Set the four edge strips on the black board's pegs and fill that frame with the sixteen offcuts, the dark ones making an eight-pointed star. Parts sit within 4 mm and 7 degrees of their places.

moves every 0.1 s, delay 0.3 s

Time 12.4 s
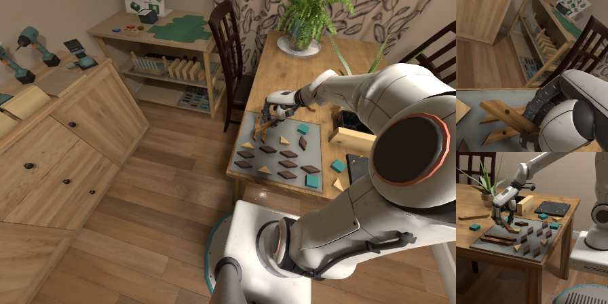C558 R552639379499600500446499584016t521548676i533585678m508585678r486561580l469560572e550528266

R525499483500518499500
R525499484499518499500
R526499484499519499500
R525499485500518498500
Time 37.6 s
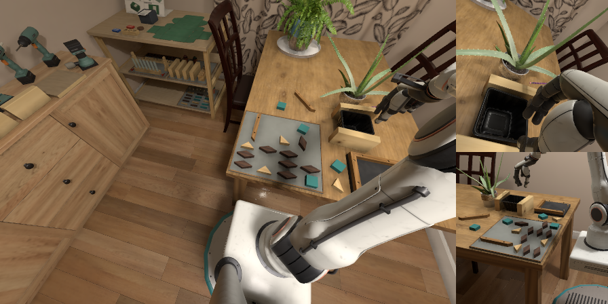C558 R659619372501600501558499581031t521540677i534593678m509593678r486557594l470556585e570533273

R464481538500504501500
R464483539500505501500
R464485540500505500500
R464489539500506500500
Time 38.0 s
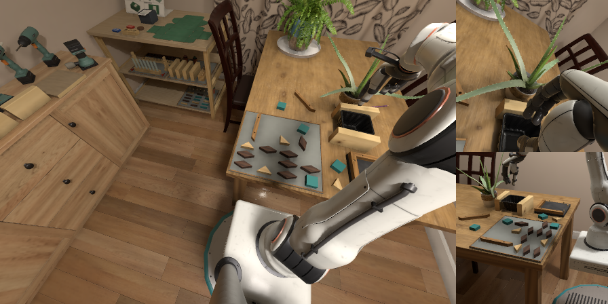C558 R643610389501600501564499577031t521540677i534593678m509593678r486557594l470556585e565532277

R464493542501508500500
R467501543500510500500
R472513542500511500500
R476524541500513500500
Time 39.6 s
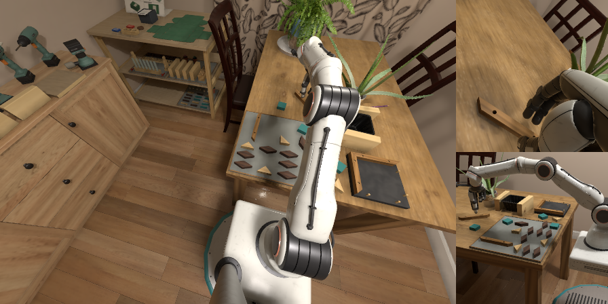C558 R616649441500600499594500534031t521540677i534593678m509593678r486557594l470556585e563568325

hold
hold
hold
R501499498
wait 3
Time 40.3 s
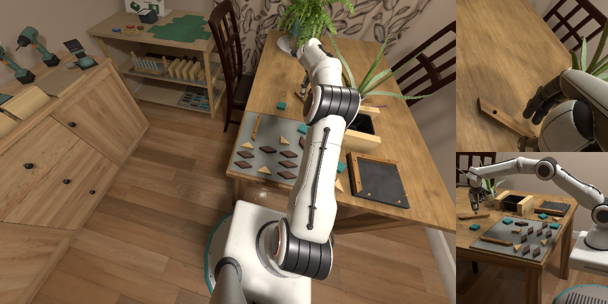C558 R616649441500600500594500534031t521540677i534593678m509593678r486557594l470556585e563568325

R502504504
R503509509
R504516509
R504518507
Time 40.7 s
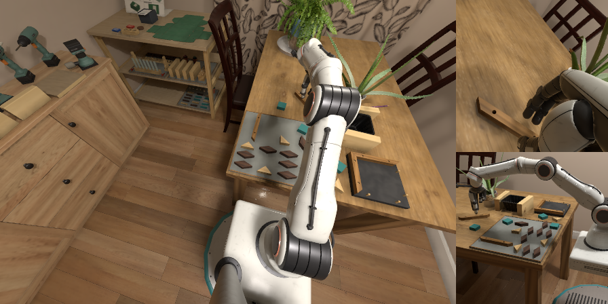C558 R616649441500600500594500534031t521540677i534593678m509593678r486557594l470556585e563568325

R502517503
R500514501
R500509500
R500507499
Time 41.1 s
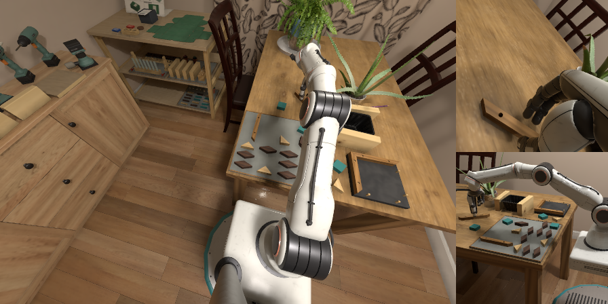C558 R618656445500600499594500534031t521540677i534593678m509593678r486557594l470556585e564575329

hold
R499500499
hold
R500499499t500503500i500498500m500497500
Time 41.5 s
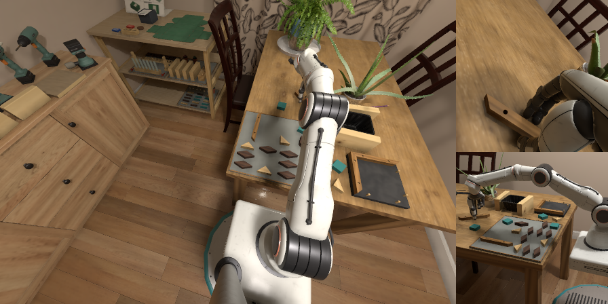C558 R618661445500600500594500534031t521540677i534593678m509593678r486557594l470556585e565577330

Rt500505500i500496500m500495500
Rt500505500i500496500m500494500
Rt500505500i500495500m500494500
Rt500504500i500495500m500494500
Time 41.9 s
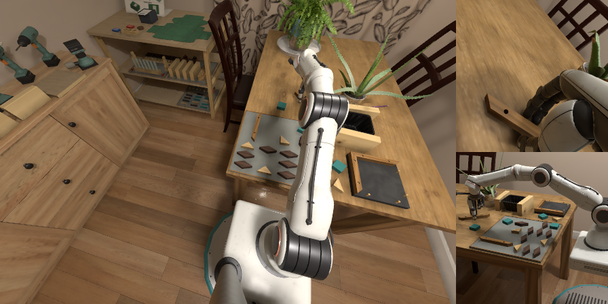C558 R617661445500600500594500534030t521541677i534592678m509592678r486557594l470556585e564577330

Rt499500500i500495500m500499500
R500498499t500505499i500499500m500497499
R500493499t501515496i499495498m499493497r500501497l501500497
R500486500t502524492i498491496m499489495r500500496
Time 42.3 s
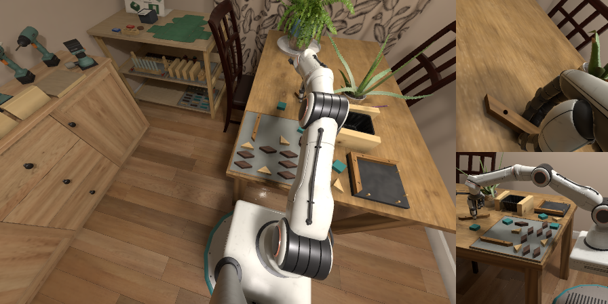C558 R618661445500600500594500534019t522546677i534586678m509585679r486557594l470556585e565577330

R500476500t502526491i498489496m499487494r500500496l501501496
R500472499i498488496r500500496l501501496
R500480498m499486494r500500496
R500493498r500501496l500501497
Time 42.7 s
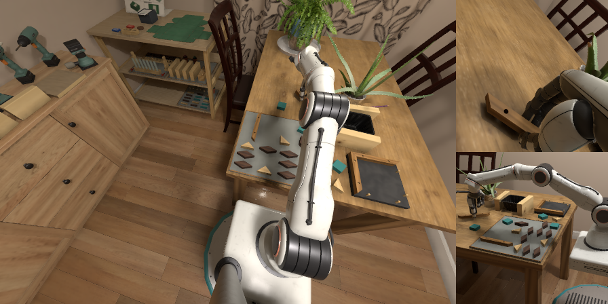C558 R618657445500600500594500534016t522548676i533586678m509585678r486557591l470556582e564576329

Rr500501496l500501497
hold
R499497499500501500500r500501496l500501497
R491490498500502500500
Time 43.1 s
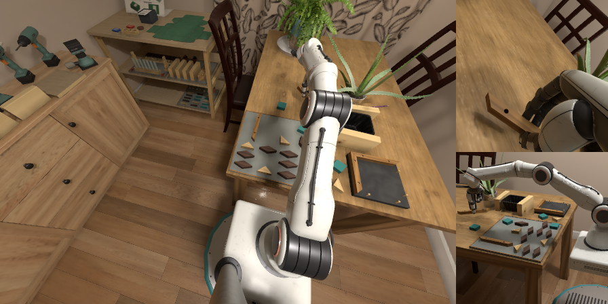C558 R618650445500600500594500534016t522548676i533585678m509585678r486557586l470557577e564574329

R481482495500502500500r500501497l500501497
R471473490500503500500r499502498l500501498
R464470483500505500500
R462470476500505500500
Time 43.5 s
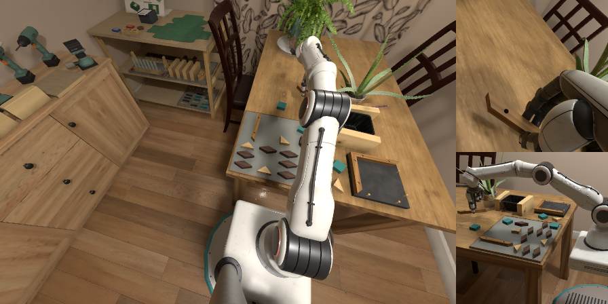C558 R615648445500600500595500533016t522548676i533585678m509585678r486558581l469559574e563574328

R462472470499504500500r500502499
R464474465498504500500
R469478461498503500500
R475482455499503501500
